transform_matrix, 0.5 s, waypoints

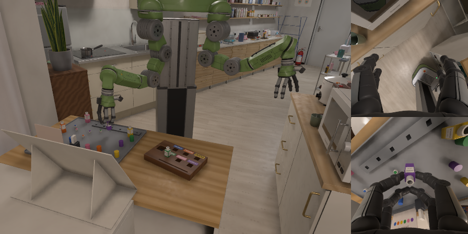R 308 -457 89, 10 -15 -98, 85 53 0, 16, tips 18 -15 146, 18 17 146, -18 6 144, -18 -5 144. L 391 509 254, 15 15 -98, 46 -89 -6, 126, tips 18 74 147, 18 -74 147, -18 -74 147, -18 74 147. Base. Camera 1476 -318 672, -88 18 -43, 18 98 4
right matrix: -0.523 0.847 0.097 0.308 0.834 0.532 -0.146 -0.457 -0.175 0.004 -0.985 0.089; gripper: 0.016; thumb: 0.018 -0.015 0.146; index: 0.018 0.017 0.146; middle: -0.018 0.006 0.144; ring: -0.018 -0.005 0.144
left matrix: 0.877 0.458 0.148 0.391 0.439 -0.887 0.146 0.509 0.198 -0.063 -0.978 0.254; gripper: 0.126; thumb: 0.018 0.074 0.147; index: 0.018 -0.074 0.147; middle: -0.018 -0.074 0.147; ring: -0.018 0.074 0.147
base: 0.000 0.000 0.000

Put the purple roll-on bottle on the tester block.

right matrix: -0.527 0.845 0.095 0.317 0.832 0.535 -0.144 -0.450 -0.173 0.003 -0.985 0.126; gripper: 0.001; thumb: 0.018 0.001 0.140; index: 0.018 -0.005 0.137; middle: -0.018 -0.010 0.136; ring: -0.018 0.010 0.135
left matrix: 0.877 0.458 0.148 0.391 0.439 -0.887 0.145 0.509 0.197 -0.062 -0.978 0.254
